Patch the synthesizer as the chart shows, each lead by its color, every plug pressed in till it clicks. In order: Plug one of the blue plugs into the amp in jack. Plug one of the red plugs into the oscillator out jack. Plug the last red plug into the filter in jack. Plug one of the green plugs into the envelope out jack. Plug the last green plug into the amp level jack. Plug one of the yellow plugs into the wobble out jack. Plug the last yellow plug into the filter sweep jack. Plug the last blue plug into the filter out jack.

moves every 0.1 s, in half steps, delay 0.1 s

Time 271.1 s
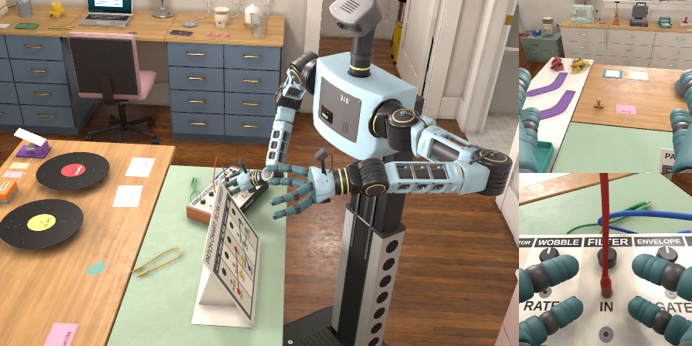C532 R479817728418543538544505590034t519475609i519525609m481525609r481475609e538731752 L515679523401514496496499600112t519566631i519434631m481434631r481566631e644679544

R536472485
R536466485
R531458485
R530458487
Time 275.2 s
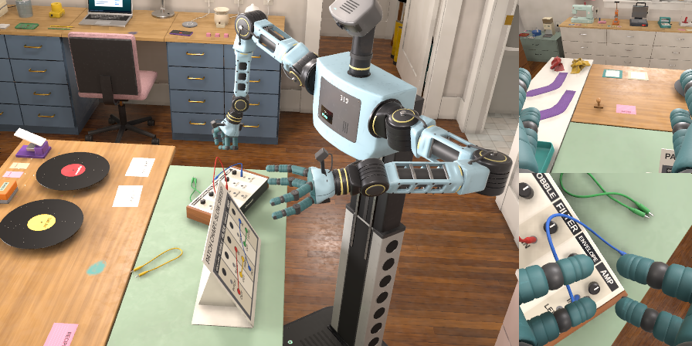C532 R469790753468594494449488585014t519485609i519515609m481515609r481485609e505663754 L515679523401514496496499600112t519566631i519434631m481434631r481566631e645679544

R448512519496464477500
R452512503496460482500
R455510495499458486500
R457510495501458489500
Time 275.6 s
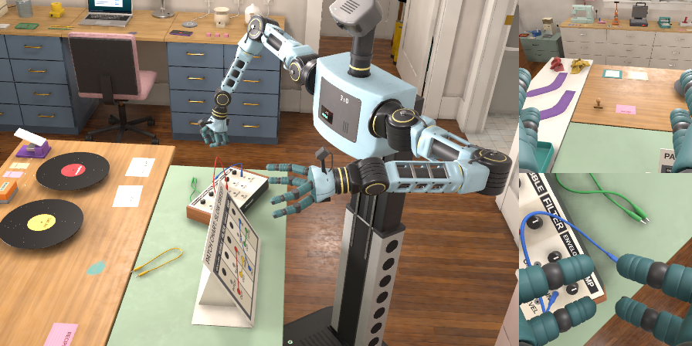C532 R461792757481597488434497575014t519485609i519515609m481515609r481485609e511674761 L515679523401514496496499600112t519566631i519434631m481434631r481566631e644679544

R458510497505456491500
R461510504508456493500
R465512510510458494500
R469514515515458494500
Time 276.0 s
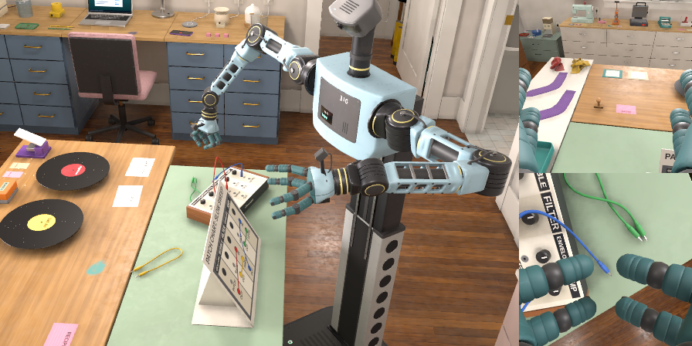C532 R454794757490599487417499555014t519485609i519515609m481515609r481485609e510681761 L515679523401514496496499600112t519566631i519434631m481434631r481566631e645679544

R471516518516460495500
R475520520519460495500
R479522521520462493500
R480526516522462494500
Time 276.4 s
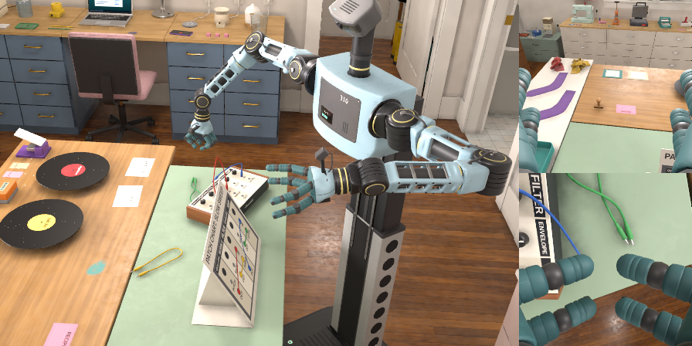C532 R450797760495600494407498536014t519485609i519515609m481515609r481485609e508689760 L515679523401514496496499600112t519566631i519434631m481434631r481566631e644679544

R480526512524462493500
R478528506524462493500
R475526500526464494500
R472522493526464494500
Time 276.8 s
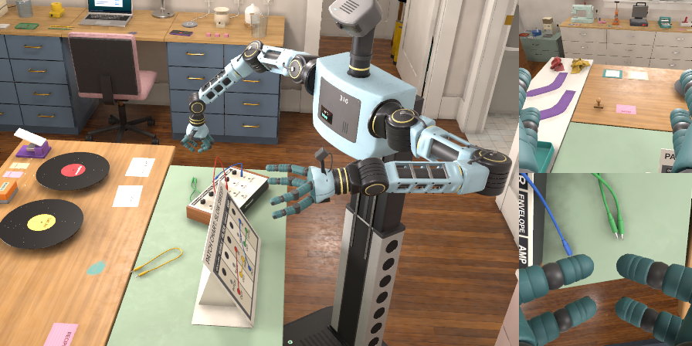C532 R447801762499600504402499519014t519485609i519515609m481515609r481485609e507698757 L515679523401514496496499600112t519566631i519434631m481434631r481566631e645679544

R468518487526466494500
R469512485523470495500
R474508485520476497500
R483502490514484499500
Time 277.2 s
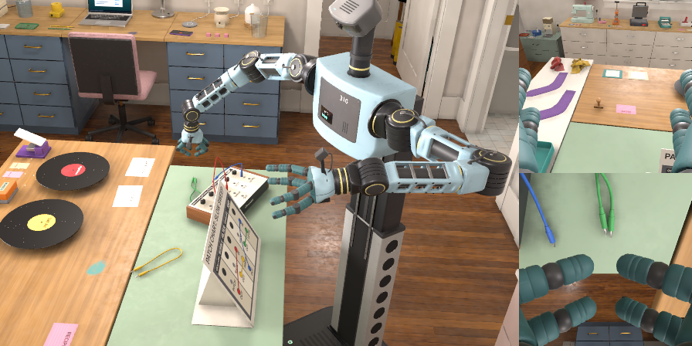C532 R442804760501599516400501501014t519485609i519515609m481515609r481485609e504705752 L515679523401514496496499600112t519566631i519434631m481434631r481566631e645679544

hold
hold
hold
hold
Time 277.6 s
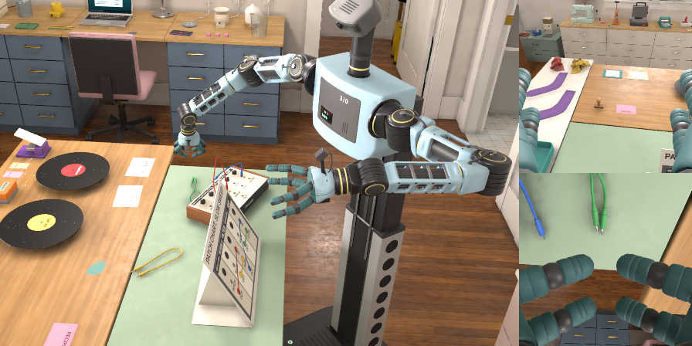C532 R440804760501598521400501496014t519485609i519515609m481515609r481485609e503706751 L515679523401514496496499600112t519566631i519434631m481434631r481566631e645679544

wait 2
R503500499
R504500497
hold
R503498499
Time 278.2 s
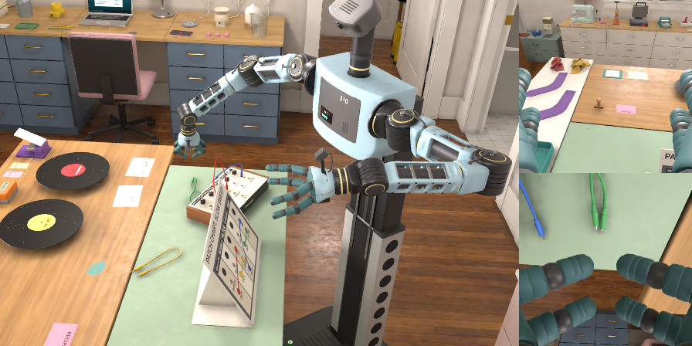C532 R440804759500598521400501496014t519485609i519515609m481515609r481485609e503706751 L515679523401514496496499600112t519566631i519434631m481434631r481566631e645679544

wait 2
R502502501 L503502499
R502512501e501516498 L503512499e498512499
R503530499e501534498 L503530502e498528499
R503548499e501552498 L503548502e500546500
